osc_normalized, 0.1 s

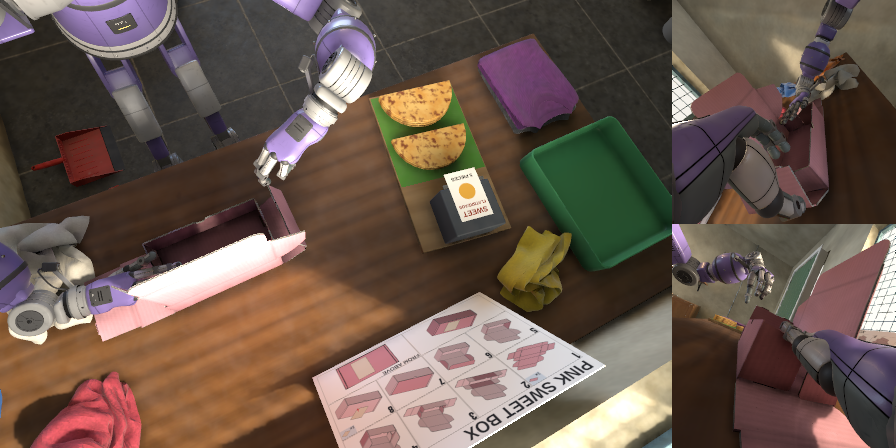R 526 -174 1, 2 67 -74, 32 70 64, 29, tips 56 103 75, 26 141 101, 4 154 102, -18 146 96. L 478 141 148, 9 -29 -95, -29 91 -30, 56, tips 15 -11 124, 24 -82 125, 6 -82 125, -10 -41 66. Base. Camera 776 39 843, -20 20 -96, 49 87 8

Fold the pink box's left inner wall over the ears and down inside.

[0.000, 0.000, 0.000, 0.000, 0.000, 0.000, 0.33, -0.006, -0.003, 0.000, 0.000, 0.000, 0.000, 0.000, 0.000, 0.000, 0.005, 0.009, -0.006, 0.104, 0.075, -0.040, -0.068, -0.018, -0.077, -0.17, 0.000, 0.000, 0.000, 0.000, 0.000, 0.000, 0.000, 0.000, 0.000, 0.000, 0.000, 0.000, 0.000, 0.000, 0.000]
